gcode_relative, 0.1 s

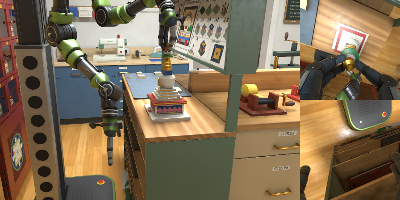R 228 -388 769, 8 20 -98, 19 96 21, 126, tips 0 -88 137, 12 87 138, -12 87 138. L 474 -268 1163, 0 0 -100, 25 -97 0, 17, tips 0 18 145, 12 -16 147, -12 -16 146. Base. Camera 202 -1360 1277, 17 94 -30, 98 -18 1

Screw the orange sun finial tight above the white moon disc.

T2 G91 G1 X0.0 Y0.0 Z-0.3 A-0.2 B-0.1 C-12.6 S0.0
T2 M100 (thumb) 0.0 -3.0 -1.2
T2 M100 (index) 0.0 2.3 -0.7
T2 M100 (middle) 0.0 2.1 -0.8
